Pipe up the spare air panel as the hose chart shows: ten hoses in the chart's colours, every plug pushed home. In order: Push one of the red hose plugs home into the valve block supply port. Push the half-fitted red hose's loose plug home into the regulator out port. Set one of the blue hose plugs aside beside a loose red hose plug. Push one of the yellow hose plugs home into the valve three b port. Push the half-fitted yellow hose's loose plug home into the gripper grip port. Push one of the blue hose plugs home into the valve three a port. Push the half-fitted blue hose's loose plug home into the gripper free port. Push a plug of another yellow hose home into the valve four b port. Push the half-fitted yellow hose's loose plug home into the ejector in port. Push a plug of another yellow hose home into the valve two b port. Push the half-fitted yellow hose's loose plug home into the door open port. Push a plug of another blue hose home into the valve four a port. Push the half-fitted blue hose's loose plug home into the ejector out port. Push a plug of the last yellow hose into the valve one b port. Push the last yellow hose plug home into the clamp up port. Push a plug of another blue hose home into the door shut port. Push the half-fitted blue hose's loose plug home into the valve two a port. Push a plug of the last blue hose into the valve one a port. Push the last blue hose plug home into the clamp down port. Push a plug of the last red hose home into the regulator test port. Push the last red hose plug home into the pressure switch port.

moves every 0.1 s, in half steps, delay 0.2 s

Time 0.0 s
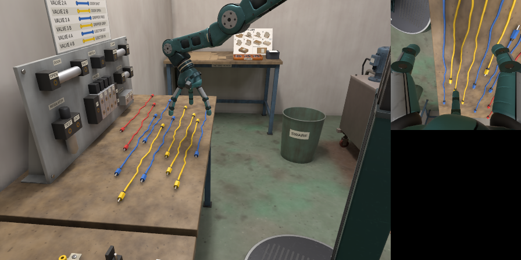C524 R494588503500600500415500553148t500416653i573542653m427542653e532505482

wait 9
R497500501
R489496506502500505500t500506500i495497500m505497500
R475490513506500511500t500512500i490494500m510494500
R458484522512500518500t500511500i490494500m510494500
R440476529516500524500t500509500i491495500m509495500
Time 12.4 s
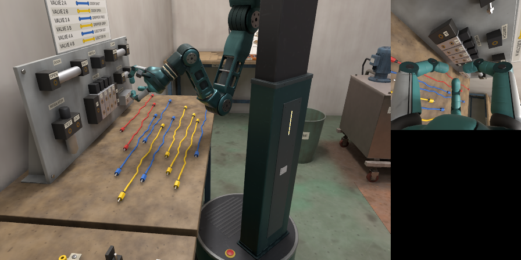C524 R442563493417536541518447583031t500476637i521512636m479512636e523586511

hold
hold
hold
hold
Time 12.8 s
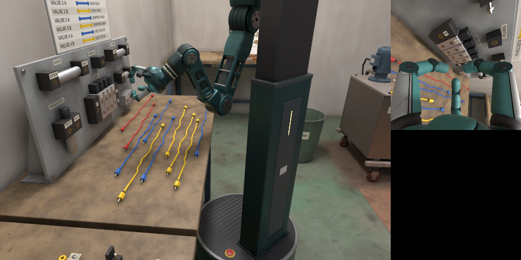C524 R442563494417536542518447583031t500476637i521512636m479512636e523586511

R499506517498506499500
R497514538494512498500
R497524559491518496500
R498532577488526497500
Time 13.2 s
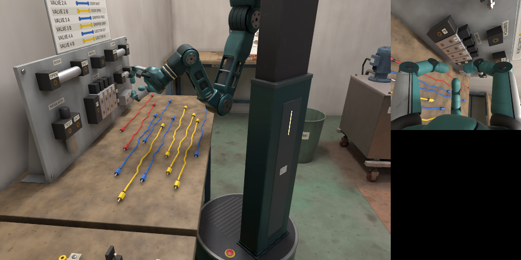C524 R442564496418537544521448583031t500476637i521512636m479512636e523586512

R503536588488530497500
R505538591486530496500
R510538591486532496500
R514538590486532496500
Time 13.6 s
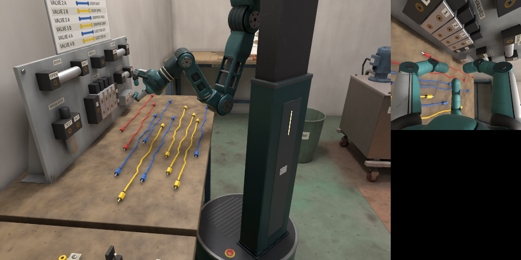C524 R442572514429544555535454582031t500476637i521512636m479512636e525588518

R517538589486532496500
R519538586486532496500
R519536584488532497500
R521536585488532497500
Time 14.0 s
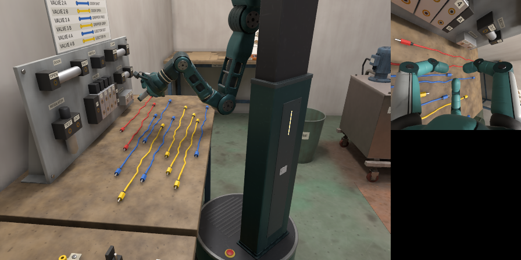C524 R445580534445552565553462576031t500476637i521512636m479512636e529591526

R523536585487532499500
R521534585487530499500
R518534581490530498500
R514534582491530496500
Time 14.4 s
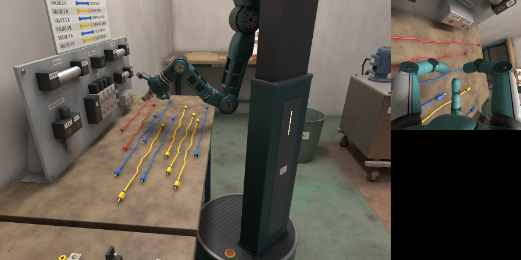C524 R450589553462560571569468564031t500476637i521512636m479512636e533592531

R511532578491528496500
R505530576491526496500
R497526570489526495500
R488520564490526494500
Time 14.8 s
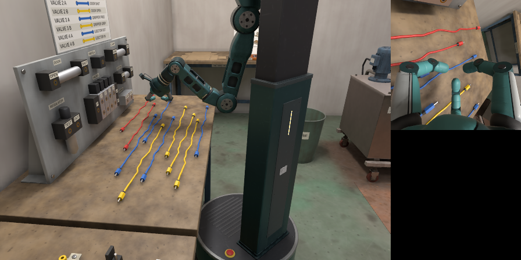C524 R453596571480566572581470550031t500476637i521512636m479512636e533592535

R478516562492522492500
R472512558492520492500
R473514554492518494500
R480518548493514495500
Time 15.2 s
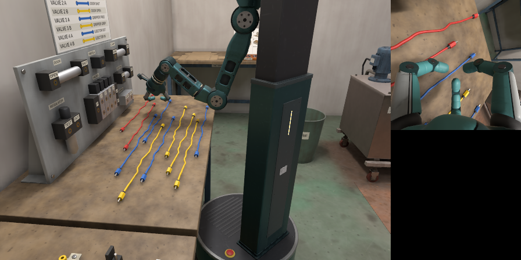C524 R451601585497572570588469537031t500476637i521512636m479512636e524590539

R489524537497508497500
R494524526498504499500
R498520514
R501514509
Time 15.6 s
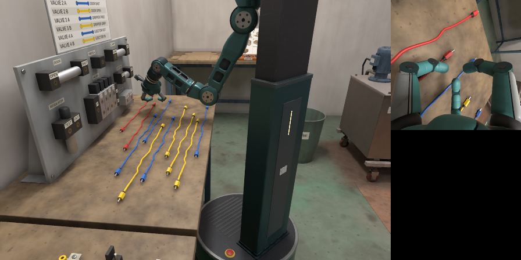C524 R447606594506575566589467530031t500476637i521512636m479512636e516586544

R503508503
hold
hold
hold
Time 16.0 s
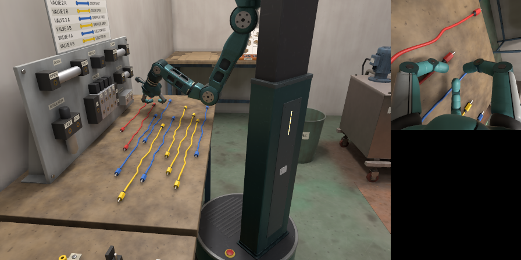C524 R447608596506575566590467530031t500476637i521512636m479512636e517586545

R490502504
R480506511500498500500
R479516519
R482526523500496500500
R489532517
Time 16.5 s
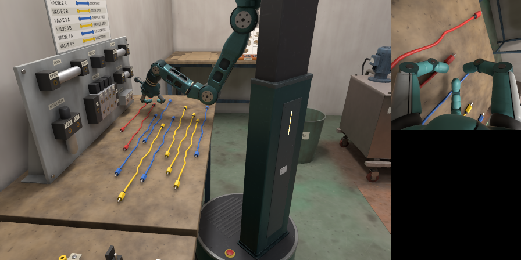C524 R445609597505575566589467530031t500476637i521512636m479512636e515586546

R496532509
R501524503500500500500
R502514501
R502510501
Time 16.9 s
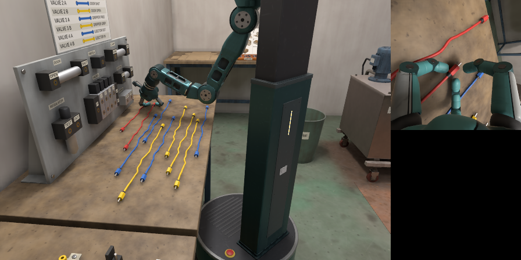C524 R442615601505575566589467531031t500476637i521512636m479512636e515585547

hold
R502510501
hold
Rt500502500i498499500m502499500
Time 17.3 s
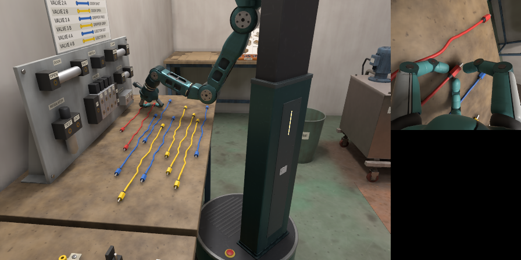C524 R442616601504575566589468531031t500476636i521512636m480512636e515585547

Rt500504500i496498500m504498500
hold
Rt500504500i496498500m504498500
Rt500504500i496498500m504498500
Ri496498500m503498501
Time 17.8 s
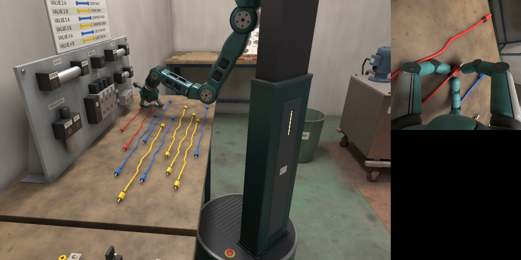C524 R442616601504575566589467532024t500480636i517510636m483510636e515585547

Rt500503500i496498500m503498501
Rt500504501i496498500m503498501
Rt500499500i496498500m499500500
Ri496497500
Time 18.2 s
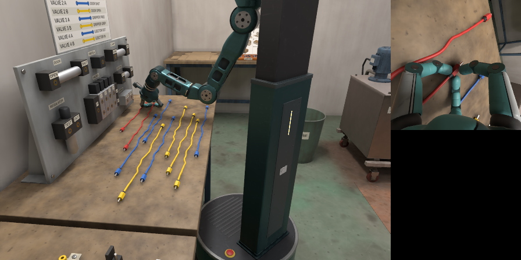C524 R442616601504575566589467531016t500483636i513508636m486508636e515585547

Ri496497500
Ri496497500
Rt500500501i499500500
Rt500503499i497498497m503498499
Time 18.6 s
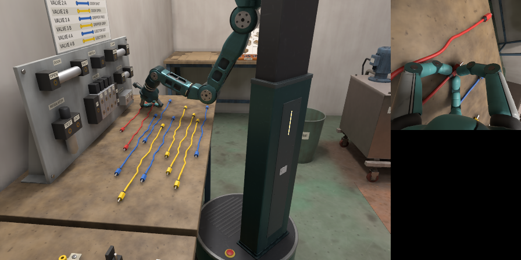C524 R442616601505575566589467531013t500483636i509505637m486508636e515585547

Rt500504498i496498496m504498498
Rt500504498i496497497m504497498
Rt500505498m505497497
Rt500505497m506496496
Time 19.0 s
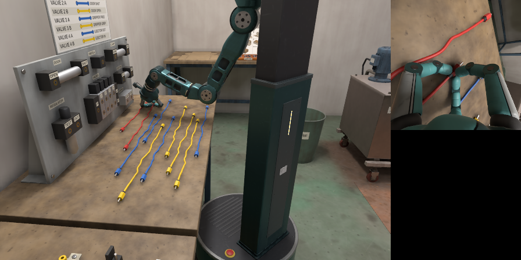C524 R442616601505575566589467531010t500483636i506504634m486508636e515585547

R499504502t500506496m507496495
R499496502i497498499m508495495
R501486503
R500474500t500507495i496498498m509494493
R501470498t500506496i498499500m507495494
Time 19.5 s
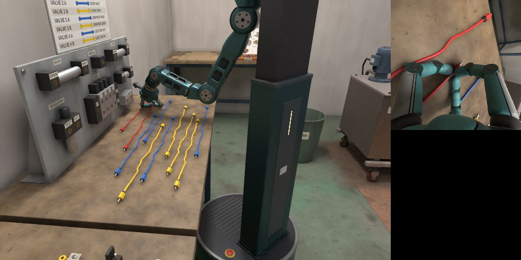C524 R442616601505575566589467531010t500484637i506503634m486508636e515585547

R500470500m507495494
R500476500m507495494
R500486500m507495494
hold
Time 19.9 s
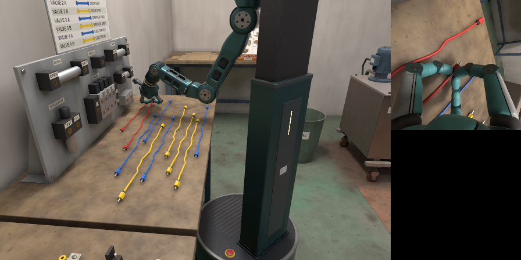C524 R442610601504575566589467532009t500484637i505503635m486508636e514585547

Ri499500500m507494494
Rm507494493
Rm508494493
Rt500507495i499500500m508494493
R501494498i498499500m508493492
R503488493500496500500m509493492
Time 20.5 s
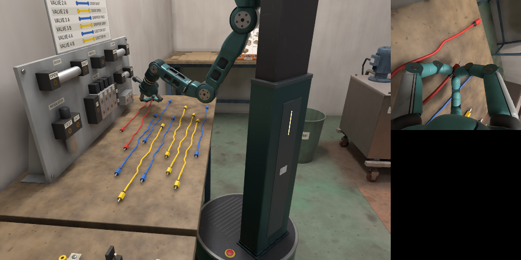C524 R442608601505575566589467531009t500484637i505503635m486508636e513584548

R509486478503488499500m509493492
R515488463503482499500m509493492
R523492449504476500500i498499499m509493492
R526494442507470499500m509493492
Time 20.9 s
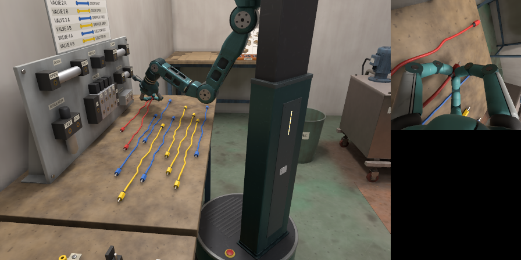C524 R443606599502574567588466535009t500484637i506503636m486508636e514585547

R524494436507468499500m509493492
R514490434505468498500t500508494i496499498m510492490
R501488431505468498500t500509493i495498497m511491489
R489484428505468498500t500510493i495498497m512491489
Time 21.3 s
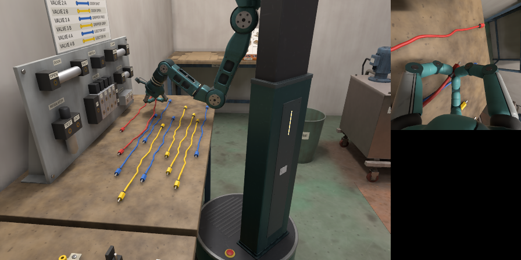C524 R448605586487571569578464551009t500484637i506503636m486508636e525589541

R479482424506466496500t500508494i497499499m510492491
R474480422505466498500t500507495i498500500m509492492
R467478419505466498500m509492491
R464476414505466498500m509492492
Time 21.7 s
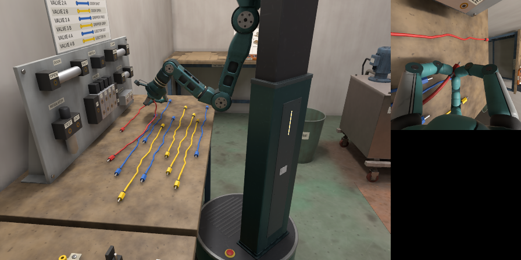C524 R446601570471568567562460567009t500484636i506503636m486508636e528591537

R465478412505466498500t500508494m509492491
R465478412506466496500m509492491
R468478411506466496500i499500499m509492491
R468476411507466499500i498500499m510492490
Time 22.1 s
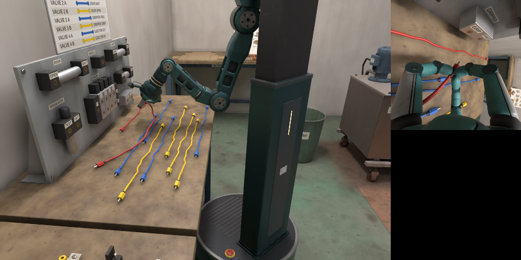C524 R438596551456566561543456579009t500484636i506503636m486508636e524590533

R470478412507464499500t500507495i499500500m509492491
R470478412507464499500t500508494i498500499m510491490
R471476412507466499500t500509493i497499498m511491489
R471476412508466497500t500508494i498500500m510491490
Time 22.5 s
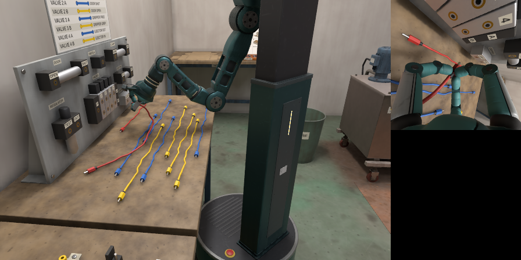C524 R431591531442563551520450584009t500484636i506503636m486508636e518587528

R471478412510466498500t500507495i499500500m509492492
R471478412509468499500i499500500m509492491
R473482419506470500500m509492491
R473486430506472500500i499500500m509492491
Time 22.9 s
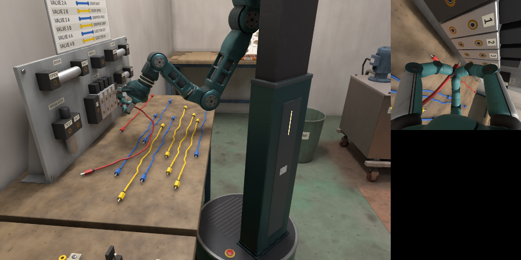C524 R424586511431561539497444583009t500484636i506503636m486508636e511583521

R472494447504478500500i499500500m509492491
R472500464503486499500i499500500m509492491
R476504484500492500500i499500500m509492491
R483504495500496500500i499500500m509492491
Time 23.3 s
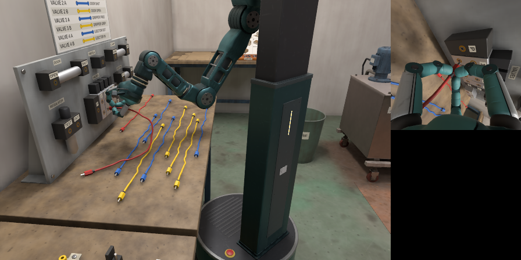C524 R418583496425559528481440578009t500484636i506503636m486508636e506579515

R491502501i499500500m509492491
Ri499500500m509492491
Ri499500500m509492491
Ri499500500m509492491
